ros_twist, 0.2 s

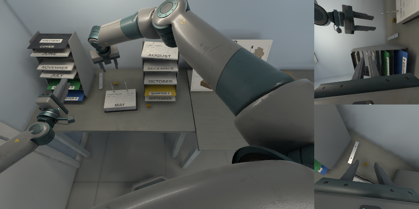R 817 34 142, 37 2 -93, 6 -100 1, 61. L 698 243 210, 96 -29 -5, -4 1 -100, 17. Base. Camera 124 -20 715, 53 -18 -83, -31 -95 0

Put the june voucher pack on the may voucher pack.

right_twist: {linear: {x: 0.000, y: 0.000, z: 0.000}, angular: {x: 0.00, y: 0.00, z: 0.00}}
right_gripper: {position: 0.061}
left_twist: {linear: {x: 0.098, y: 0.156, z: 0.124}, angular: {x: -0.01, y: -0.09, z: -0.06}}
left_gripper: {position: 0.017}
cmd_vel: {linear: {x: 0.000, y: 0.000}, angular: {z: 0.00}}
